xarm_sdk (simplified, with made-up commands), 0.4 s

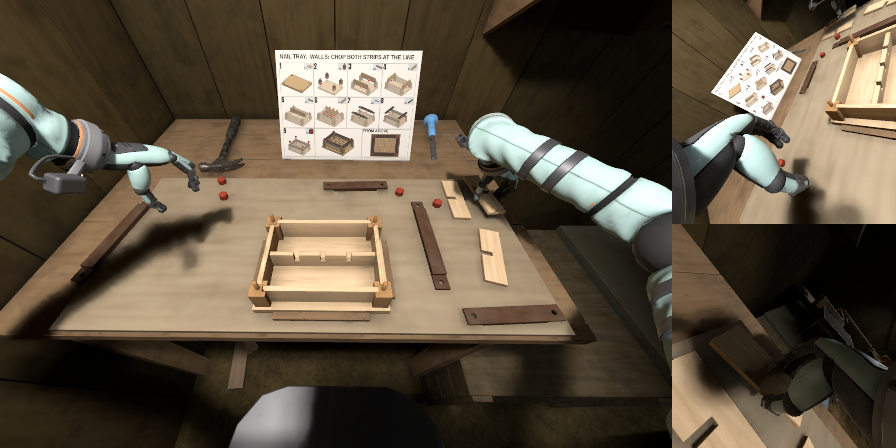R 589 -383 48, -1 2 -100, 13 -99 -2, 38, tips 13 14 104, 20 65 105, 5 65 105. L 446 280 183, 0 -1 -100, -86 50 0, 49, tips 13 -9 105, 20 -69 105, 6 -72 105. Base. Head 1 42. Camera 154 1 462, 63 1 -77, 1 -100 0
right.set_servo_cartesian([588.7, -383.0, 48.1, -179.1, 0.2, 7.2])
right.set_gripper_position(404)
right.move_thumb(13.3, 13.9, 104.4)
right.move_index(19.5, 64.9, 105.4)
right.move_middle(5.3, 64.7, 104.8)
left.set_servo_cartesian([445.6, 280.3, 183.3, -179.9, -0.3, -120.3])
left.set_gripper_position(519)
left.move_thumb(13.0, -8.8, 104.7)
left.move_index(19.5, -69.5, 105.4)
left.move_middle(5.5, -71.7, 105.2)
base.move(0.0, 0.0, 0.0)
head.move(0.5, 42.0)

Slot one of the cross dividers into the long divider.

right.set_servo_cartesian([563.6, -324.7, 90.9, -166.6, 2.4, 11.7])
right.set_gripper_position(251)
right.move_thumb(14.1, 36.6, 98.5)
right.move_index(18.5, 53.0, 103.5)
right.move_middle(4.9, 52.8, 101.8)
left.set_servo_cartesian([451.8, 248.8, 189.4, -177.7, -2.9, -123.7])
left.set_gripper_position(421)
left.move_thumb(13.1, -16.6, 104.7)
left.move_index(19.5, -63.3, 105.4)
left.move_middle(5.5, -67.1, 105.2)
base.move(0.2, 0.0, 0.0)
head.move(0.6, 42.0)
